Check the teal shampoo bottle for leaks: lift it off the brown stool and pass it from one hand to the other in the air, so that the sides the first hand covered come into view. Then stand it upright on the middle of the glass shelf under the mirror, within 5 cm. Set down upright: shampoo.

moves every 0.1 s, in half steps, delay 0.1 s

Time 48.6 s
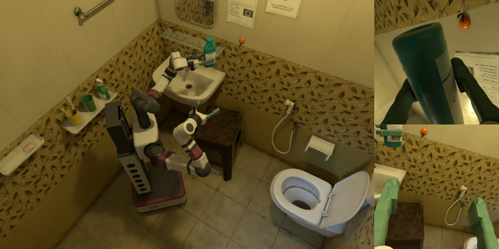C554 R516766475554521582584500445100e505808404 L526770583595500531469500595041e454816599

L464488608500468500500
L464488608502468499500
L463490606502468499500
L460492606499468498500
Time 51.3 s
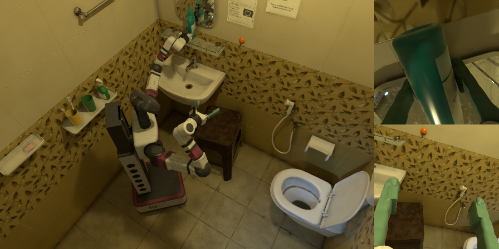C554 R516766475554521582584500445100e505808404 L497771662544500590410500544041e429812606

L505534514500498500500
L506540511
L504538505498500501500
L498528501
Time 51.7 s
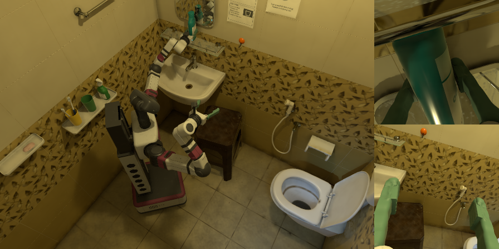C554 R516766475554521582584500445100e505808404 L498778664543500590410500543041e427814607

L496518498
L498512497
L499506498
L500506500
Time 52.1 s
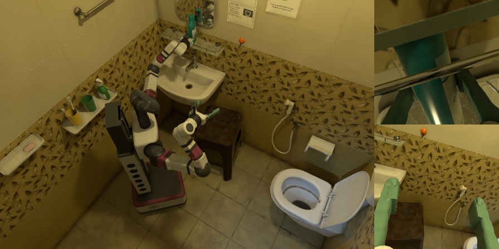C554 R516766475554521582584500445100e505808404 L498782664543500590410500543041e424815607

hold
hold
L501508502500500500529
hold
hold
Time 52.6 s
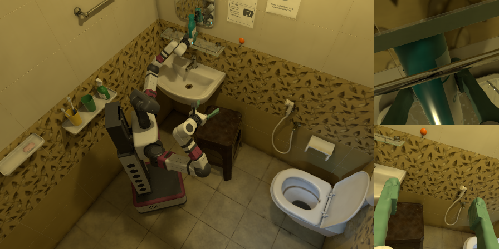C554 R516766474554521582583500445100e505808404 L498782664543499590410500543041e424815607

hold
hold
hold
hold
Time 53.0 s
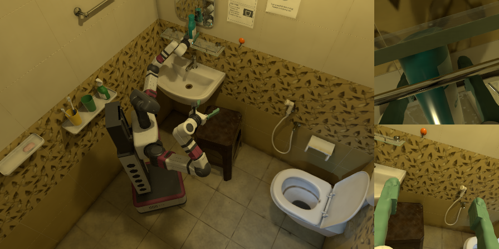C554 R516766475554521582583500445100e505808404 L498784664543500590410500543065e423815607

hold
L495498494
L490496480
L481494459500500500520
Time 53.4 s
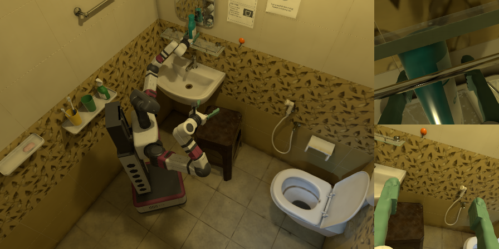C554 R516766475554521582584500445100e505808404 L497783663543500590410500543070e423815607

L470490435
L464486422
L462486421
L467490430
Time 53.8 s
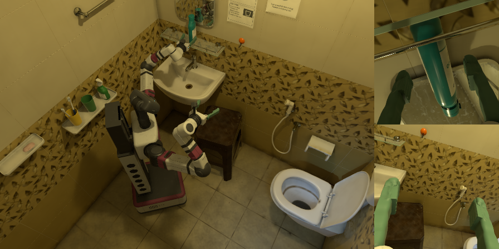C554 R516766475554521582584500445100e505808404 L490781648543499590410500543079e413807605

L474492447
L484496469
L494498489
L499500498
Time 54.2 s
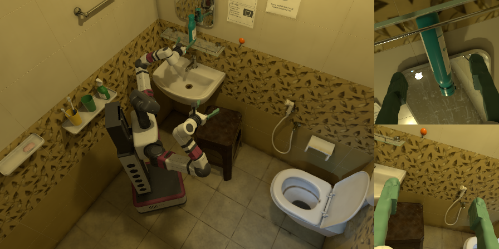C554 R516766475554521582584500445100e505808404 L486779638543500590410500543090e406798600

hold
hold
hold
hold
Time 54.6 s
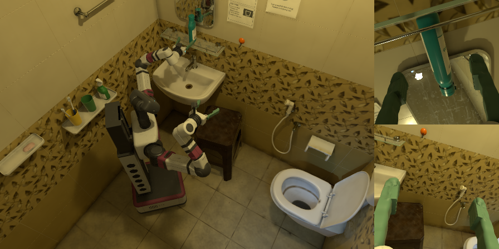C554 R516766475554521582583500445100e505808404 L486779638543500590410500543090e406798601

hold
hold
hold
hold
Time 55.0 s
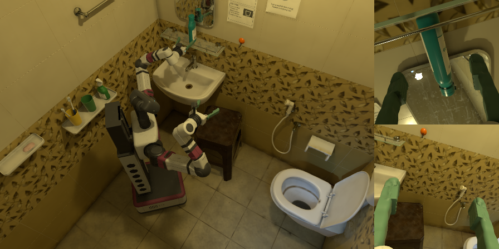C554 R516766475554521582583500445100e505808404 L486779638543500590410500543090e406798601

hold
hold
hold
hold
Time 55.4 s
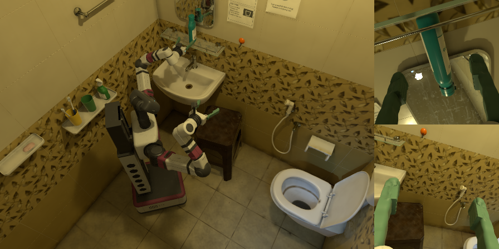C554 R516766475554521582583500445100e505808404 L486779638543500590410500543090e406798601

done
